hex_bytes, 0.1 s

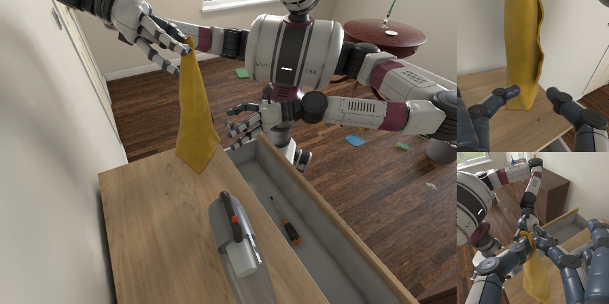R -99 209 528, 88 47 -5, -6 0 -100, 0, tips 0 -7 145, 23 78 145, 0 7 149, -23 77 145. L 9 432 549, -98 21 7, 7 0 100, 34, tips 0 27 145, 23 -100 132, 0 -25 146, -23 -100 132. Camera 826, 0 73 69, 100 0 0

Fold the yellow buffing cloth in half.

800800800800800800FFF8008008008008008008008008008008008008348537E589381A7E9B808008008008008008008008008008007ED7E7
